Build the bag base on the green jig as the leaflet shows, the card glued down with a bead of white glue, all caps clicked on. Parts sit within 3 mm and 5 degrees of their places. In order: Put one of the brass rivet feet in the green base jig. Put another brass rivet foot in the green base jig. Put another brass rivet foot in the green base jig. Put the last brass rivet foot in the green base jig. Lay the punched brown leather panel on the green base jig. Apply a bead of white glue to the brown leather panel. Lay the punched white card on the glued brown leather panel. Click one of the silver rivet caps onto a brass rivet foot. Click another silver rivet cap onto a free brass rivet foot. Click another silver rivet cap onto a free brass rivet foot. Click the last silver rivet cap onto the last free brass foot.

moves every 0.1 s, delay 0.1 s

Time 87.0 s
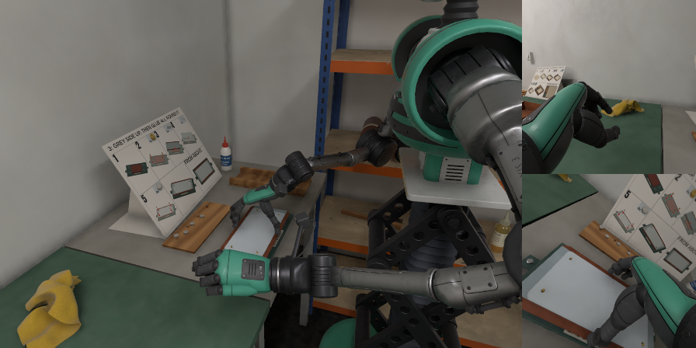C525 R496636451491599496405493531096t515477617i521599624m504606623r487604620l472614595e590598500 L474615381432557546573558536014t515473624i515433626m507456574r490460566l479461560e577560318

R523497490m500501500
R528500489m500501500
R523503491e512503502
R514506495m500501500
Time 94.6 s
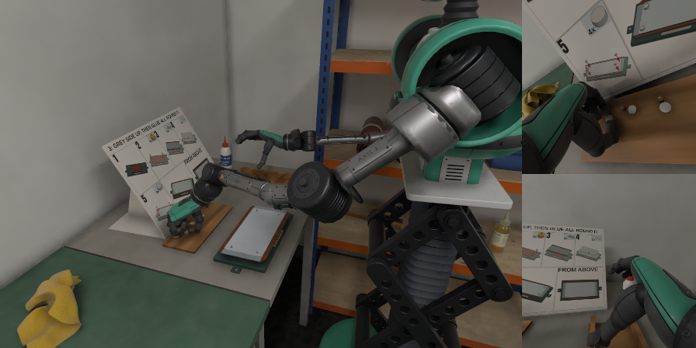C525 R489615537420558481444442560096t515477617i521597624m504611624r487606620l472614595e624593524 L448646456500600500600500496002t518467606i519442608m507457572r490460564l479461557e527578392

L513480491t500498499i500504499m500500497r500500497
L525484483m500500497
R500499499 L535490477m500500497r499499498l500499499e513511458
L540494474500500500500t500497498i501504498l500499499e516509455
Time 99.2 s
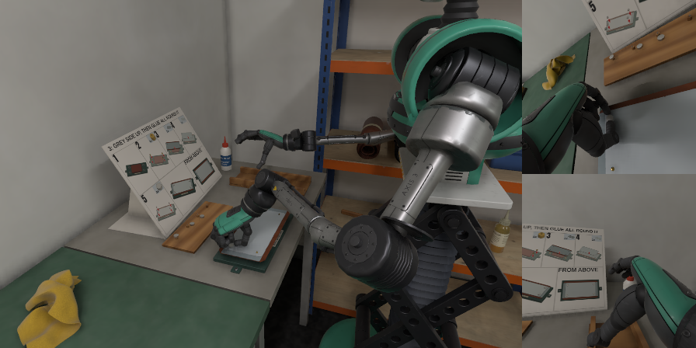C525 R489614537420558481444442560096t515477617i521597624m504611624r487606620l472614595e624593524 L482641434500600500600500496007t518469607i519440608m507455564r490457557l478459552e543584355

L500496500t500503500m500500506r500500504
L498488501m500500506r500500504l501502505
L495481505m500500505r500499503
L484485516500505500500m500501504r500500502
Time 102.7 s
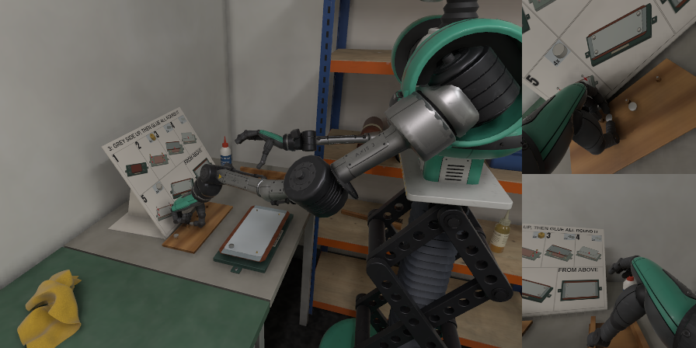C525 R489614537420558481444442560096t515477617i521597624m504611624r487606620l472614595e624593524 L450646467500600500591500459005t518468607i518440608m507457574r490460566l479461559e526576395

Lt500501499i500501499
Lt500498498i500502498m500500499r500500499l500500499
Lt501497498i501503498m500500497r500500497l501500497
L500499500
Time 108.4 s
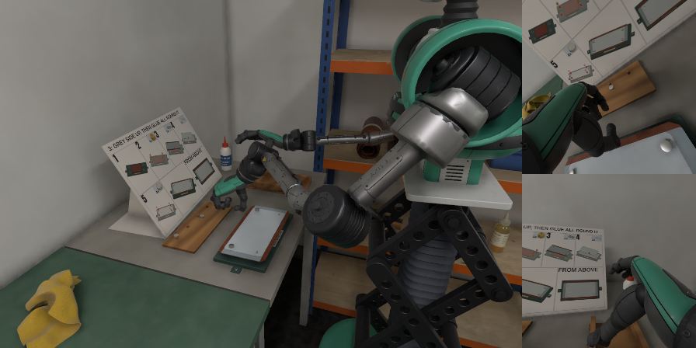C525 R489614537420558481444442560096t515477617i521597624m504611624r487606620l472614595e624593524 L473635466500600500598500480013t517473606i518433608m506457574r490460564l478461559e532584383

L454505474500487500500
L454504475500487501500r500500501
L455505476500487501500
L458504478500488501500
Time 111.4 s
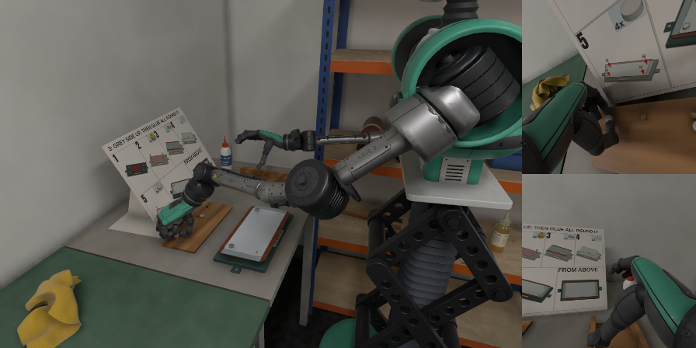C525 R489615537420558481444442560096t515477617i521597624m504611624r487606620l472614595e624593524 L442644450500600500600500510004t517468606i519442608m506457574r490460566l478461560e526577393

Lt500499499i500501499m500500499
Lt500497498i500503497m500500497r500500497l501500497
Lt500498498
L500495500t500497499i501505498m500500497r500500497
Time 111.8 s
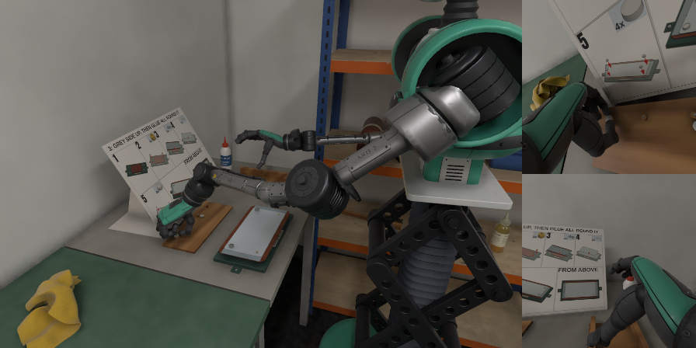C525 R489615537420558481444442560096t515477617i521597624m504611624r487606620l472614595e624593524 L442644450500600500600500510002t518467606i518442608m506456572r490460564l479461557e526577393

L500487500m500500497r500500497l501500497
L507482497t500499499i501503499m500500497e499500484
L520482492500501500500m500500497r500499498l500499498
L532488487500502500500
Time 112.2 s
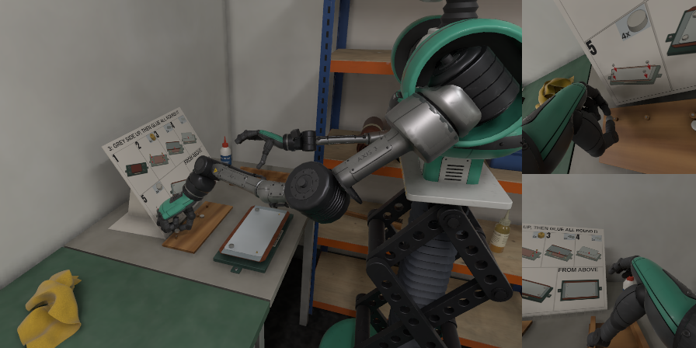C525 R489615537420558481444442560096t515477617i521597624m504611624r487606620l472614595e624593524 L444639449500600500600500509002t518467606i519443608m506456569r490460561l479461555e526577390

L540494483500503500500
L545498481500503499500t500498499i500504498
L547499482500503499500r499499499
L547500482500503499500t500497499m500499499r499499498l500499499e519505462
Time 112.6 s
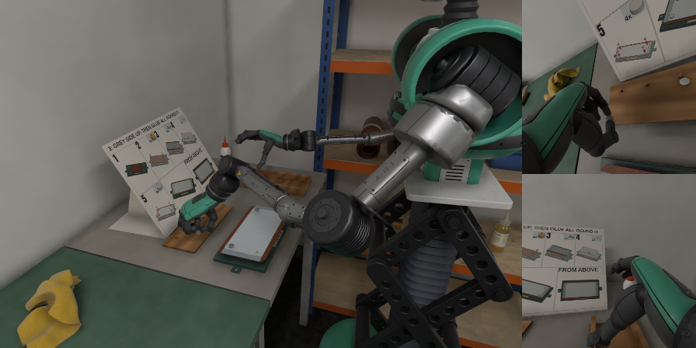C525 R489614537420558481444442560096t515477617i521597624m504611624r487606620l472614595e624593524 L464636441499600500600501505002t518467607i518443608m506456567r490459560l479460554e535584369

L546500482499503499500t500496498i501505498m500499498l500499498e519501463
L546500482499503499500m500499498r500499498e520499466
L546500482500503499500m500500498r500499498e521498467
L543500483500503499500l500500499e519496470
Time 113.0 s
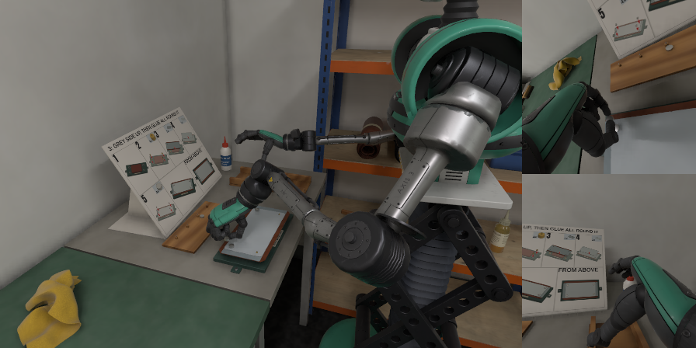C525 R489614537420558481444442560096t515477617i521597624m504611624r487606620l472614595e624593524 L483636433500600500600500500003t518467607i519443608m506455565r490458558l478459553e543584354

L537500486500503500500
L529500489
L521500492500501499500
L512500495500501499500t500497498i501504498
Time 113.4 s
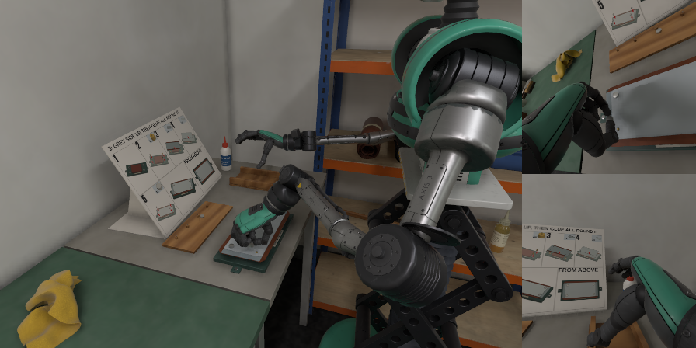C525 R489614537420558481444442560096t515477617i521597624m504611624r487606620l472614595e624593524 L496636427499600500600501497003t518467607i519443608m506456564r490457557l478459552e549582345

L505500498t499498498i500503498m500500501r500500501l501500501
Lt500498498m500500502r500501502
Ll501501502
Lm500500502r500501502
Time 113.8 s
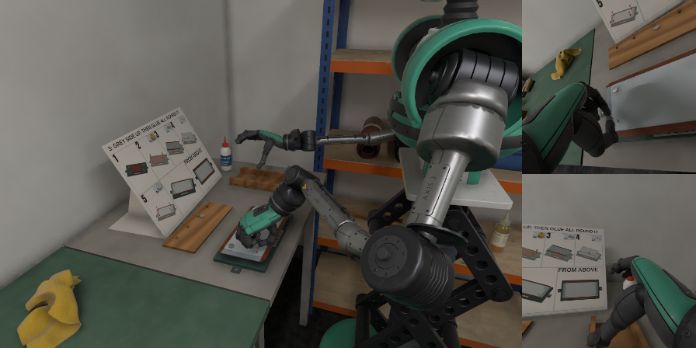C525 R489615537420558481444442560096t515477617i521597624m504611624r487606620l472614595e624593524 L498636427500600500600500497002t517467607i518443608m506456566r490458559l479459553e549582344

L500502501502500497500
L500506502507500493500
L499509502509500493500
L499509501506500495500
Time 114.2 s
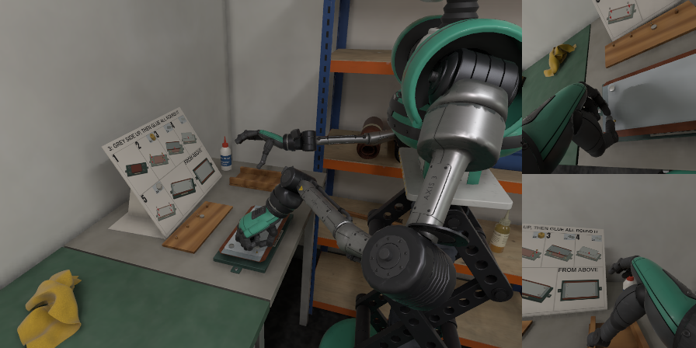C525 R489614537420558481444442560096t515477617i521597624m504611624r487606620l472614595e624593524 L498638428507599508600493496002t518467607i518443608m506456567r490459560l479460554e550581343

L500507500503500498500
L500506500
L500506500
L500506501
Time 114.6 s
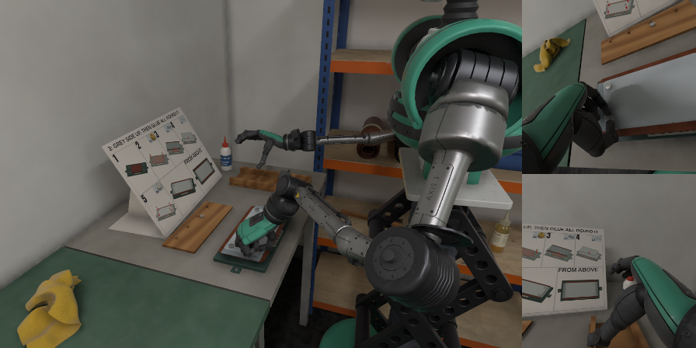C525 R489614537420558481444442560096t515477617i521597624m504611624r487606620l472614595e624593524 L498641428509599510600491496002t518467607i518443608m506456567r490459560l479460554e550581343

L500507500
hold
L500504500
L500500500i501505498r500500499
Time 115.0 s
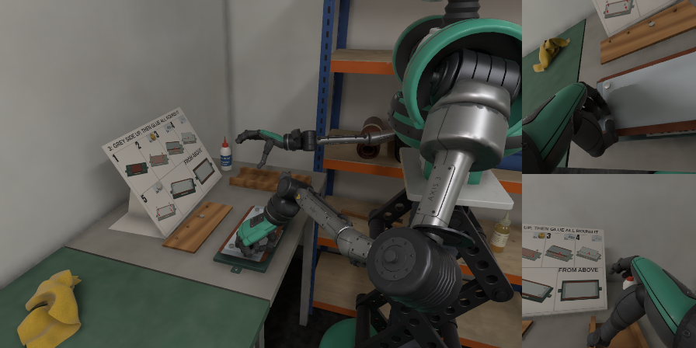C525 R489614537420558481444442560096t515477617i521597624m504611624r487606620l472614595e624593524 L498641428509599511600491496003t518466606i518442608m506456567r490459560l479460554e551582343

L500498499t499498499m500500499r500499499l500499499
L500497500t499497499i501506498m500500498r500499498
L500496500t499498499i500504498
Lt500499499m500500501r500501500
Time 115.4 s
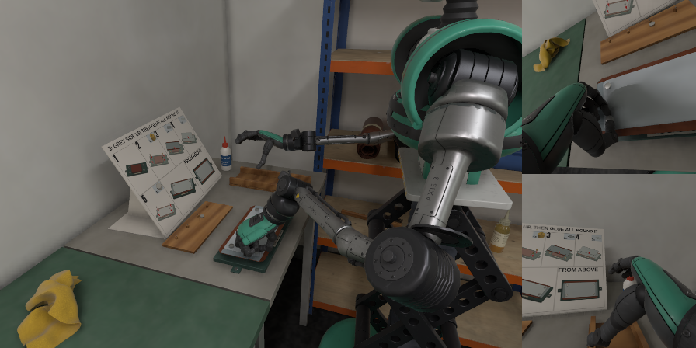C525 R489615537420558481444442560096t515477617i521597624m504611624r487606620l472614595e624593524 L498641428509599510600491496002t517467607i518443608m506456565r490458558l478459553e550581343

Li501503498r500501501l501501501
hold
Lm500500501r500500501
hold
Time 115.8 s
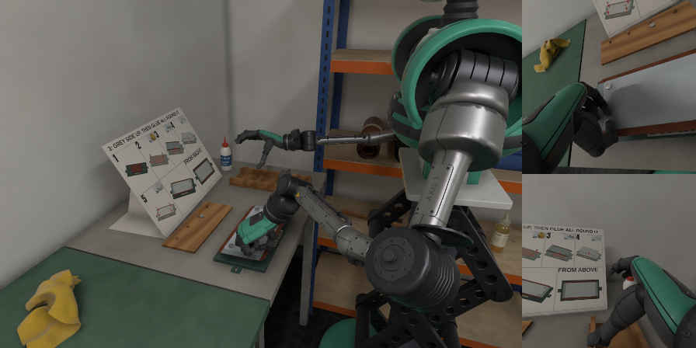C525 R489614537420558481444442560096t515477617i521597624m504611624r487606620l472614595e624593524 L498640428509599510600491496002t517467607i519443608m506456567r490459559l479460554e550581343

hold
L500501500i500502499
L500502500t499500500i500501500
L500502500t500501500i500499500
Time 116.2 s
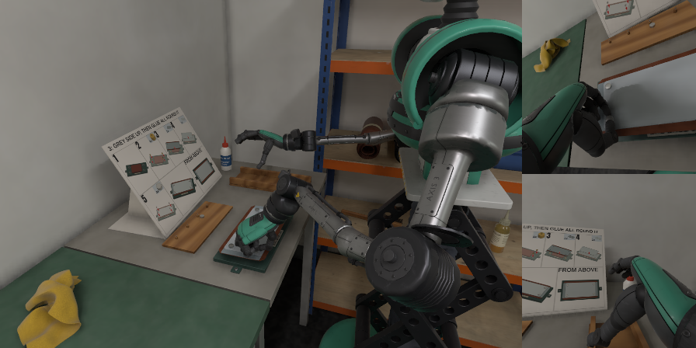C525 R489614537420558481444442560096t515477617i521597624m504611624r487606620l472614595e624593524 L498641428509599510600491496002t517467607i519443608m506456567r490459560l479460554e551582343

L500501500t500502500i500498500
Lt501503500i500497500
L500499500t500505500i499493500m500500501r500500501l500500501
L500498500t500506501i499492500m500500504r500500502l500501502
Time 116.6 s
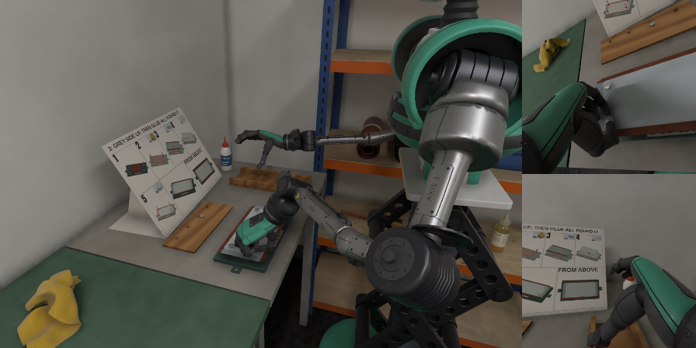C525 R489614537420558481444442560096t515477617i521597624m504611624r487606620l472614595e624593524 L498641428509599510600491496008t517470607i519440608m506456567r490459560l479460554e551582343

L500496500t500503500m500501505r500500503l500502503
L499488502m500500505r500500503
L496481505500502500500m500500503l500500502e491495501
L488484513499509501500m500500502r500500502
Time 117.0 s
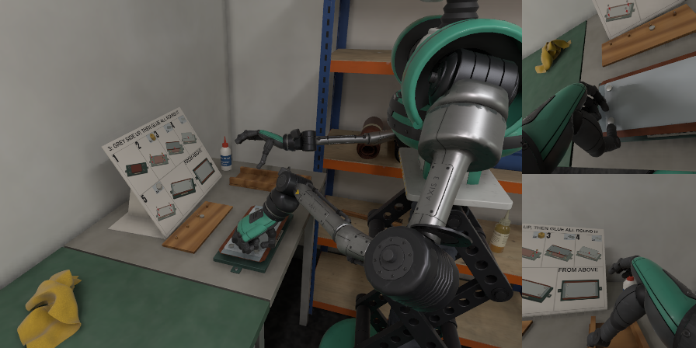C525 R489614537420558481444442560096t515477617i521597624m504611624r487606620l472614595e624593524 L497636429509599510600491495014t517473607i518433608m506456573r490459563l479462557e549581343

L479491522499517502500r500500502l501500501
L472498531499522503500l501500502
L469502536499525503500r500501501
L467504538499526503500r500501501
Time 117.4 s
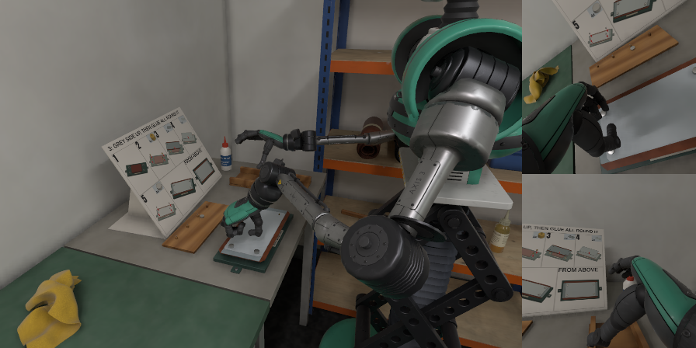C525 R489614537420558482444442560096t515477617i521597624m504611624r487606620l472614595e624593524 L487635441508599506594494466013t517473607i518433608m506457574r490459565l479462559e540581351

L466505538500526503500
L466505538500526503500
L467504538500526504500
L467505538500527504500
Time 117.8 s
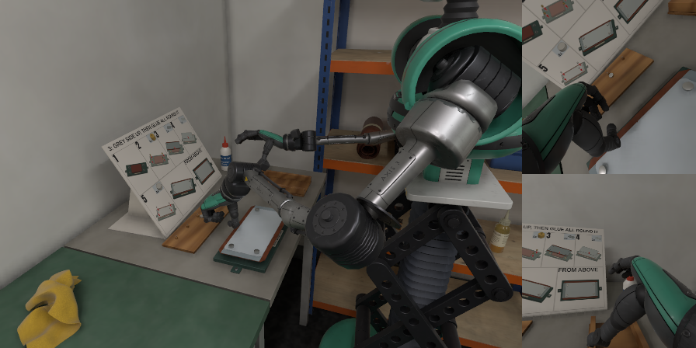C525 R489614537420558482444442560096t515477617i521597624m504611624r487606620l472614595e624593524 L473637457506600502574497433013t517473607i518433608m506457574r490460566l479461560e529578367

L467506537500526504500
L468505536500525504500
L471504533500523503500
L478503526500518503500
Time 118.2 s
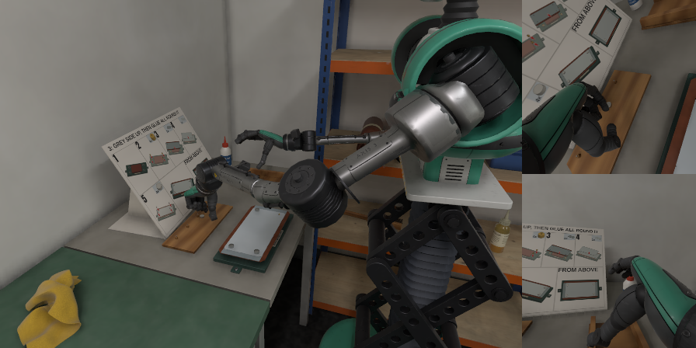C525 R489615537420558482444442560096t515477617i521597624m504611624r487606620l472614595e624593524 L459640472502600500545499411013t517473607i518433608m506457574r490460566l479461560e521572389

L485502518500512503500
L493501509500506502500
L498500503
hold
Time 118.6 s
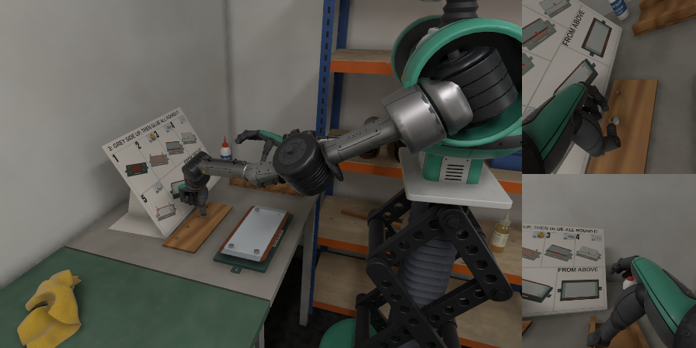C525 R489615537420558481444442560096t515477617i521597624m504611624r487606620l472614595e624593524 L455640478500600500535500406013t517473607i518433608m506457574r490460566l479461560e521568401

hold
L500506500
L501512501
L501513501
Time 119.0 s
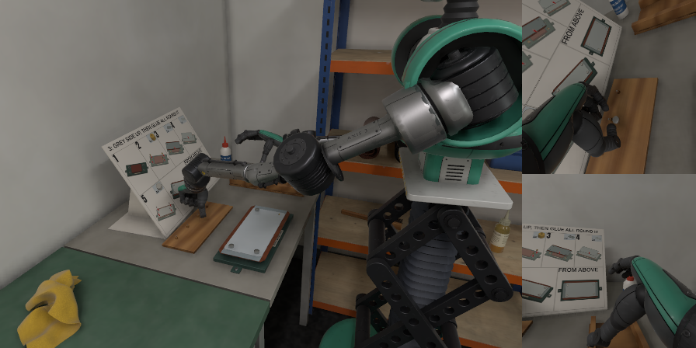C525 R489615537420558481444442560096t515477617i521597624m504611624r487606620l472614595e624593524 L455643478500600500535500406013t517473607i518433608m506457574r490460566l479461560e522568403

L500511501
L500508500
L500505500
L500503500
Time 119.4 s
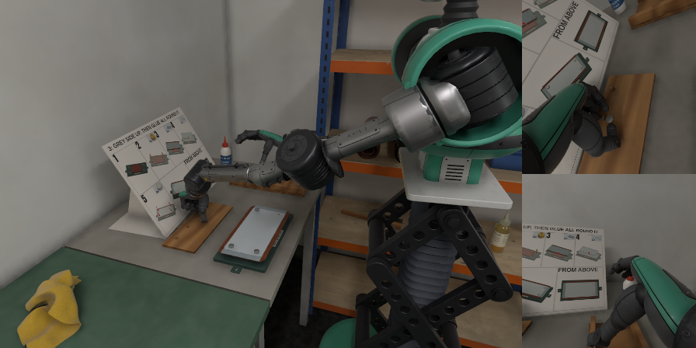C525 R489614537420558481444442560096t515477617i521597624m504611624r487606620l472614595e624593524 L455646478499600500535500406013t517473607i518434608m506457574r490460566l479461560e523568407

L501502500500500499500i499500500
hold
L500501499500500500500
L500501499
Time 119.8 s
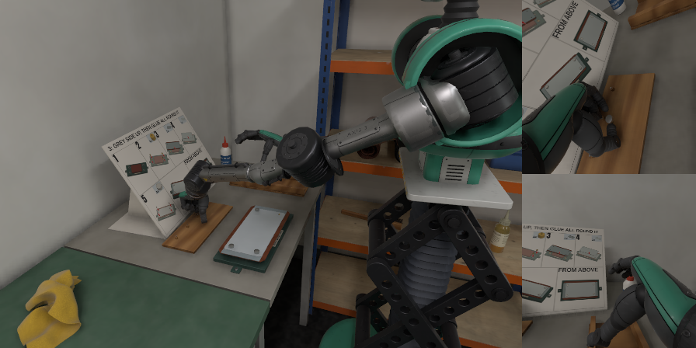C525 R489614537420558481444442560096t515477617i521597624m504611624r487606620l472614595e624593524 L455646478500600500535500406013t517473607i517434607m506457574r490460566l479461560e523567408

Li500499501
Lt500497500i500502501
Lt500495500i500504500
Li500505500
Li501505500
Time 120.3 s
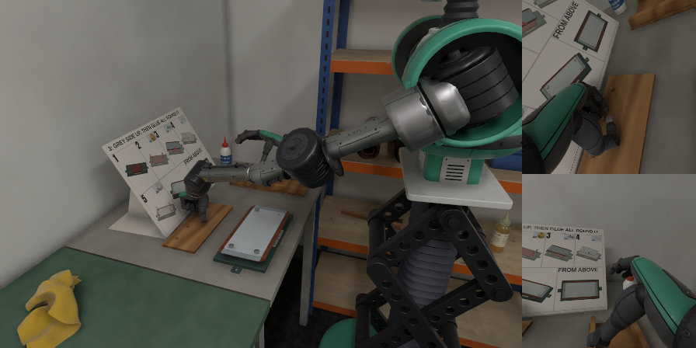C525 R489615537420558481444442560096t515477617i521597624m504611624r487606620l472614595e624593524 L455646478500600500535500406008t517469606i518437607m506457574r490460566l479461560e523567407

Lt500498500i500505500
Li500504500
Lt500498500i500504500
Li500500501
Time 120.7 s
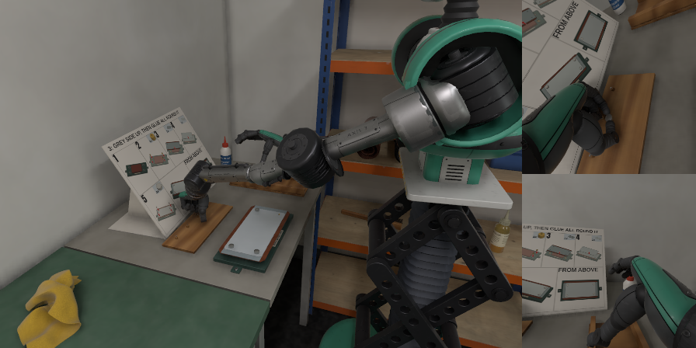C525 R489614537420558481444442560096t515477617i521597624m504611624r487606620l472614595e624593524 L455646478500600500535500406003t517467607i518442608m506457574r490460566l479461560e523567407

Lt500499499i500501499l500499499
Lt501498498i501503498m500500497r500500497l500500498
L500500499l500500497
L500490500t501497499i501504499m500500497r500500497l501500497
L503480500t500498499m500500497r500500497
L514480499500497500500t499497499i500504499m500500497r500500497l501499498
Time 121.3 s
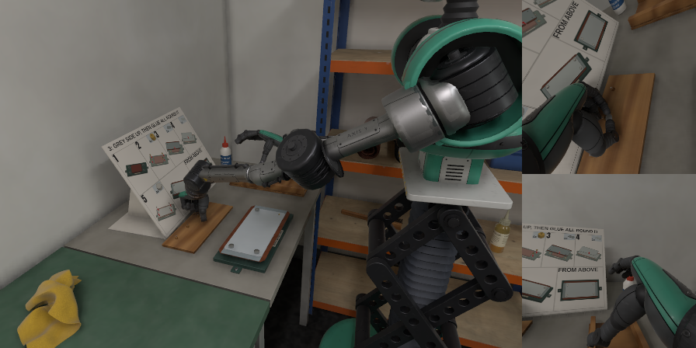C525 R489615537420558481444442560096t515477617i521597624m504611624r487606620l472614595e624593524 L455644478500600500535500406002t518466606i519442607m506457571r490460563l479461556e522568402

L527487497500494500500i500505498m500500497r500500497l500500498e500512455
L539492496500493500500t500496499m500500497r500500497l500500498
L548495497500491499500
L554497497500490499500m500500497r500499498l500499498
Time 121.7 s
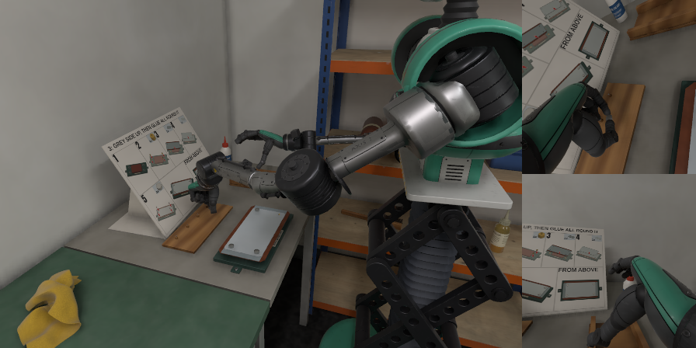C525 R489614537420558481444442560096t515477617i521597624m504611624r487606620l472614595e624593524 L465639477499600500542500409002t517466606i518442608m506457567r491460560l479461554e522572388

L556497497501489500500
L556497497501489500500
L556497497500489499500m500499499r499499499l500499499
L553497497499490499500
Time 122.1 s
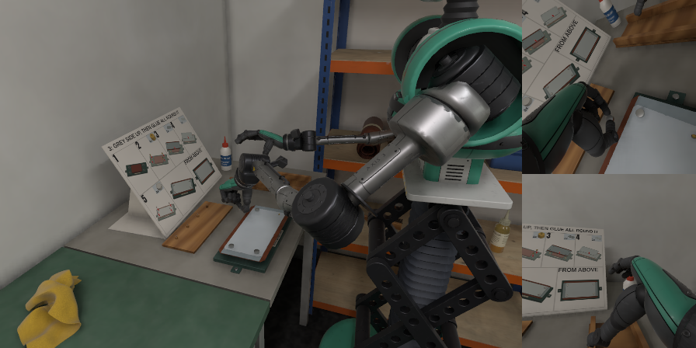C525 R489614537420558481444442560096t515477617i521597624m504611624r487606620l472614595e624593524 L492637474499600501557501418002t518467607i518443608m507456565r491459558l479460552e531582372

L547498498499491499500
L539499499500492499500r500499499
L529499499500494500500e510507498
L518499499499497500500e504503499
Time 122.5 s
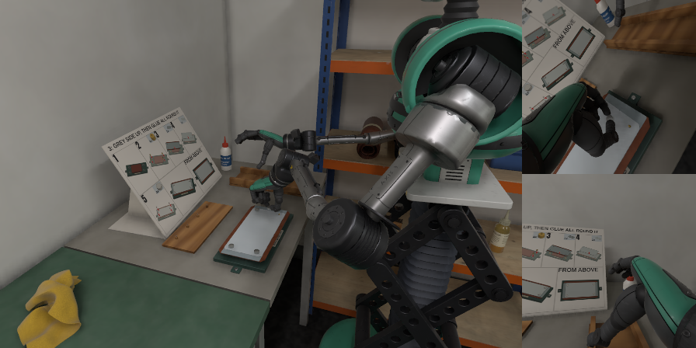C525 R489614537420558481444442560096t515477617i521597624m504611624r487606620l472614595e624593524 L509636473500600501566501425003t518467607i518443608m507456564r490458557l478459552e537586369

hold
hold
hold
L501504501494500496500
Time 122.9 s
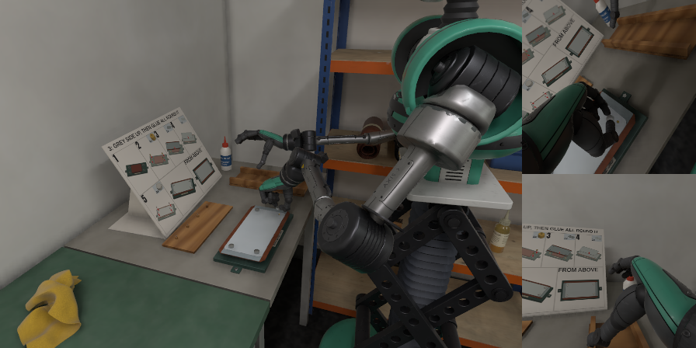C525 R489614537420558481444442560096t515477617i521597624m504611624r487606620l472614595e624593524 L514636473500600500568500427003t518467607i518443608m507456564r490458556l478459552e538587369

L502508502489500493500
L502509502491500495500
L501508501495500498500
L501507499
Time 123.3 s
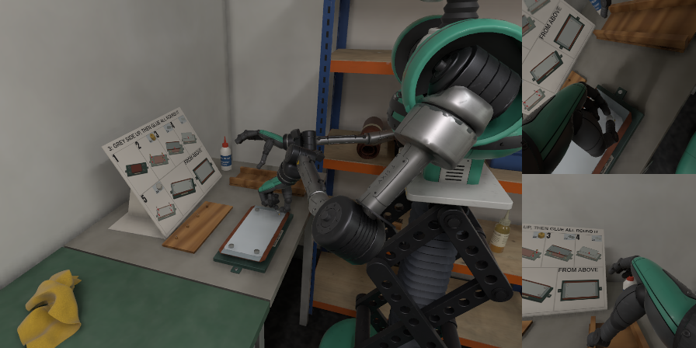C525 R489615537420558481444442560096t515477617i521597624m504611624r487606620l472614595e624593524 L515639473506599489568488428003t518467607i518443608m507456564r490458556l478459552e537587375

L500506499
L500507500
L500507500
hold
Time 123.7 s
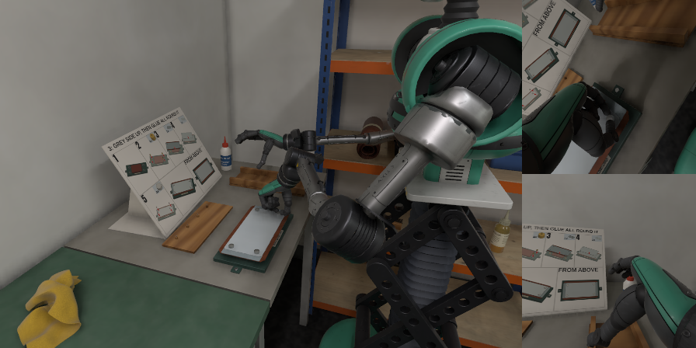C525 R489614537420558481444442560096t515477617i521597624m504611624r487606620l472614595e624593524 L515641472506599488568487428003t518467607i518443608m507456564r490458556l478459552e537587376

hold
L500503500
L500500500
L500498500
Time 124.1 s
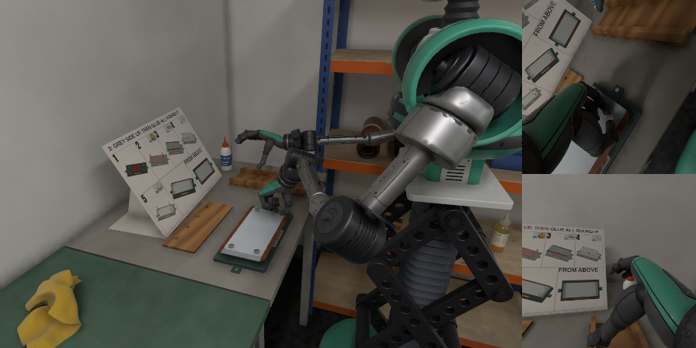C525 R489614537420558481444442560096t515477617i521597624m504611624r487606620l472614595e624593524 L515641472506599488568487428003t517467607i518443607m507456564r490458556l478459552e537587375

L500497500
hold
hold
hold
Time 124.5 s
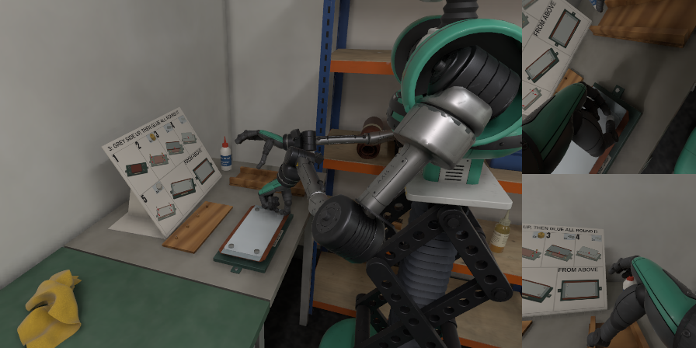C525 R489614537420558481444442560096t515477617i521597624m504611624r487606620l472614595e624593524 L515641472506599488568487428003t518467607i518443608m507456564r490458556l478459552e537587376

Lt500496498i500503499
L500500500t500499499i500501499
L501501500t500501500i500499500
Lt500502500
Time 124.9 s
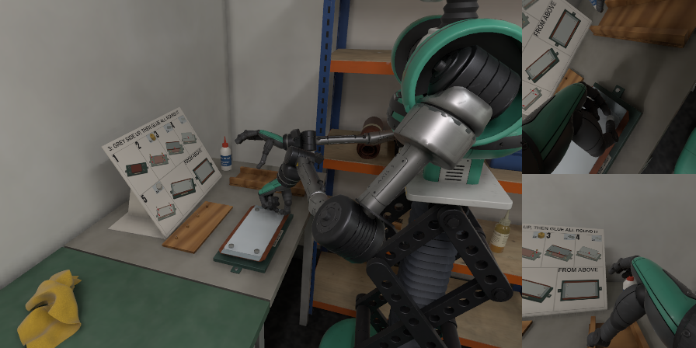C525 R489614537420558481444442560096t515477617i521597624m504611624r487606620l472614595e624593524 L514641472506599488568487428003t518467607i518443608m507456564r490458556l478459552e537587376

Lt500503500i500498500
L500498500t500505500i499494500m500501503r500501502l500501502
Lt500505501i499492500m500501506r500501504l500501504
L499496500t500503500m500501507l500501503
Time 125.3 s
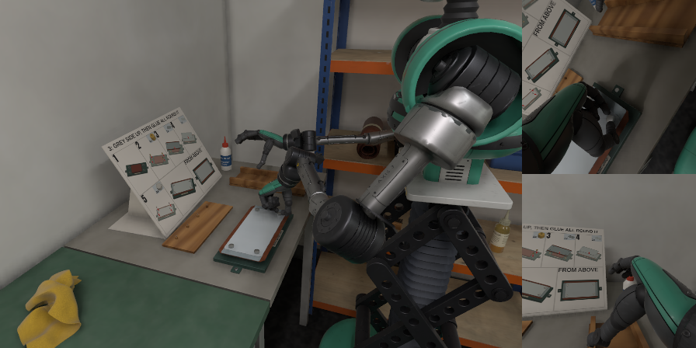C525 R489614537420558481444442560096t515477617i521597624m504611624r487606620l472614595e624593524 L515641473506599488568487428009t517471607i518439608m507456566r490458558l478460553e537587376

L499486499m500500506r500501506l501501505
L497475499501499500500t500500499m500500504l501501504
L492467496507495503500m500500503r500501505l501501504
L487463493514490506500r500500502l500500502
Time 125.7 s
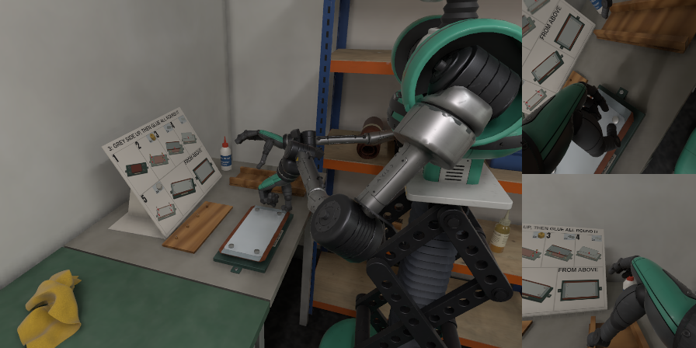C525 R489614537420558481444442560096t515477617i521597624m504611624r487606620l472614595e624593524 L514635472506599489568487428013t518473607i517434608m507457572r490460563l479461558e536586375

L483462490519487508500
L480461490521486510500e510498471
L479460490522485510500r500500501e511498473
L479460490523485510500
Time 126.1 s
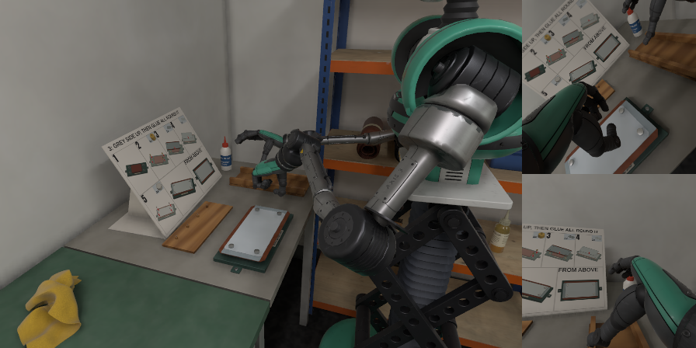C525 R489614537420558481444442560096t515477617i521597624m504611624r487606620l472614595e624593524 L505617470493598518581516444013t517473606i517434608m507457574r490460566l479461560e540585362

L479461490523484510500
L479461490522484511500
L479461490522484511500
L479462491523485510500e517509498
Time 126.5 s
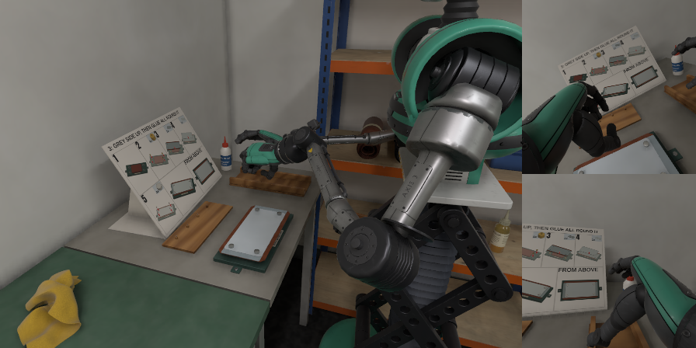C525 R489615537420558481444442560096t515477617i521597624m504611624r487606620l472614595e624593524 L497601467476587542587539469013t517473606i517434608m507457574r490460566l479461560e545587357

L480463492522485510500e516510503
L481465492521486510500
L485472494517489508500
L490482497511492505500
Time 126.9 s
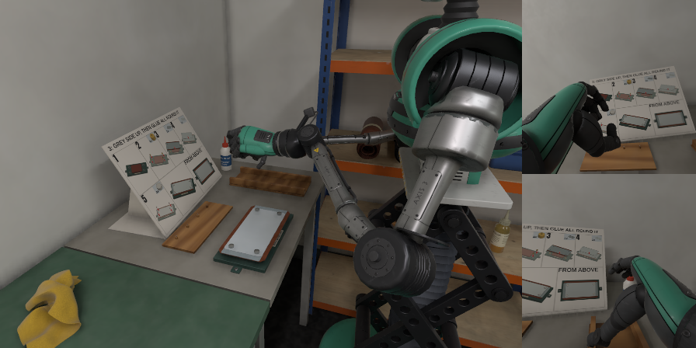C525 R489614537420558481444442560096t515477617i521597624m504611624r487606620l472614595e624593524 L487585465455566560583555502013t517473606i517434608m507457574r490460566l479461560e552591357

L495491498506495503500
L498497499
hold
hold
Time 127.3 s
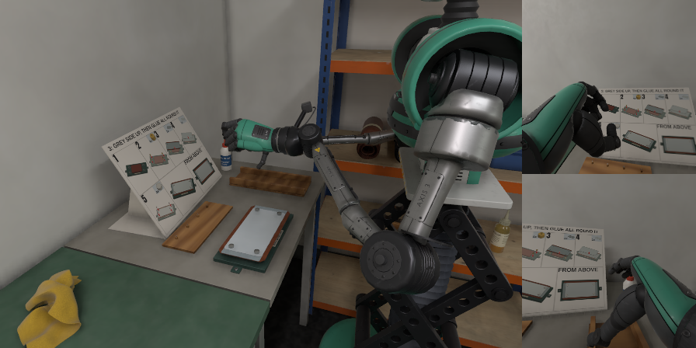C525 R489615537420558481444442560096t515477617i521597624m504611624r487606620l472614595e624593524 L484579464447557563580558515013t517473606i517434608m507457574r490460566l479461560e555593360

L500500500
hold
hold
hold
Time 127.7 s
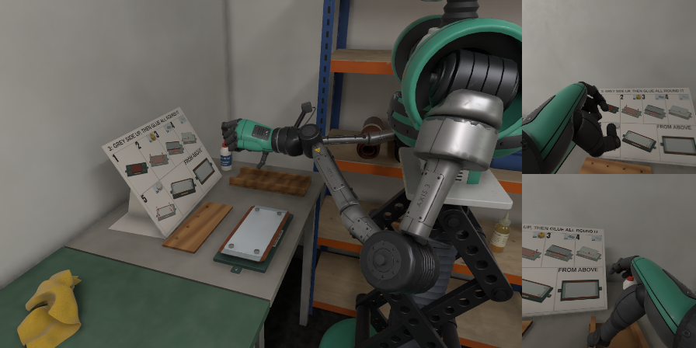C525 R489614537420558481444442560096t515477617i521597624m504611624r487606620l472614595e624593524 L484579464447557563580558515013t517473606i517434608m507457574r490460566l479461560e555593360

hold
hold
hold
hold
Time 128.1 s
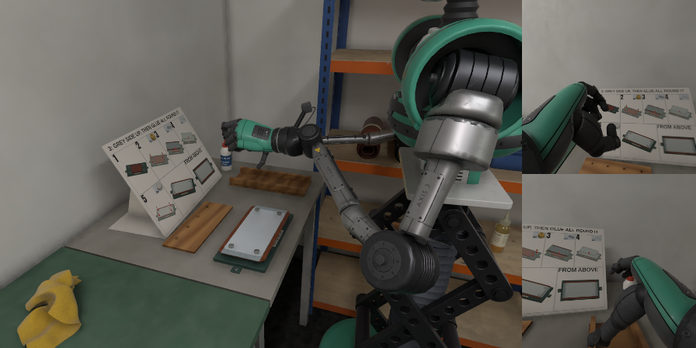C525 R489614537420558481444442560096t515477617i521597624m504611624r487606620l472614595e624593524 L484579464447557563580558515013t517473606i517434608m507457574r490460566l479461560e555593360

done
